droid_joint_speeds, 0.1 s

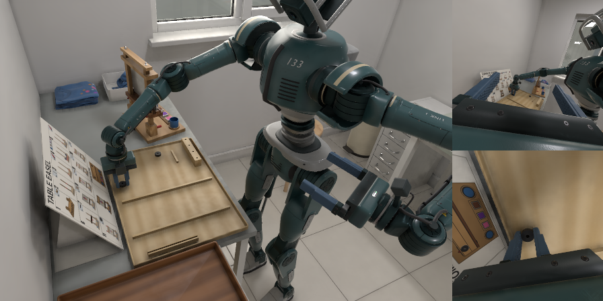R joints 67 19 -93 40 -96 67 -61, 585 -219 26, 0 0 -100, -100 9 0, 24. L joints 88 114 -100 108 8 78 -103, 302 380 442, 34 -93 14, -94 -35 0, 110. Torso joints 498. Base. Camera 750 706 876, -43 -66 -61, -86 51 6

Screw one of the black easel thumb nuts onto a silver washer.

[0.33, 0.39, 0.00, 0.80, -0.02, 0.33, 0.38, 1.00, 0.00, -0.01, -0.01, -0.02, 0.00, 0.01, 0.00, 0.00, 0.000, 0.000, 0.000, 0.00]
